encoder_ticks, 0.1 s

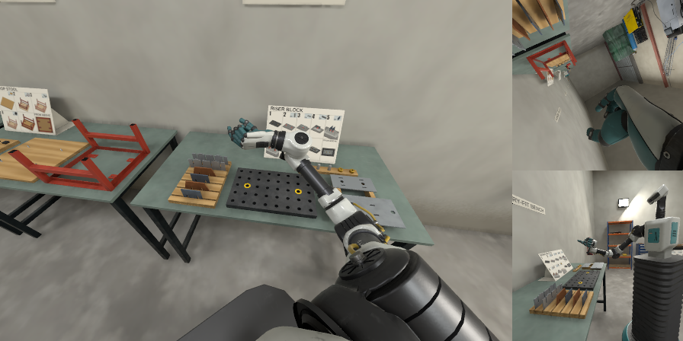R joints 17 43 93 -56 45 -4, 564 -278 344, 93 18 32, -10 96 -25, 22, tips 15 20 125, 15 73 125, 6 43 74, -10 40 66, -21 39 60. Torso joints 373. Base. Head -32 42. Camera 73 -49 636, 62 -39 -68, -53 -85 1
2240,2536,3104,1411,2561,1999,22,15,20,125,15,73,125,6,43,74,-10,40,66,-21,39,60,373,0,0,2048,1684,2525

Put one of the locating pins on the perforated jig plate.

2207,2524,3061,1501,2464,2186,22,14,21,124,15,73,125,6,43,74,-10,40,67,-21,39,60,373,0,0,2048,1685,2525
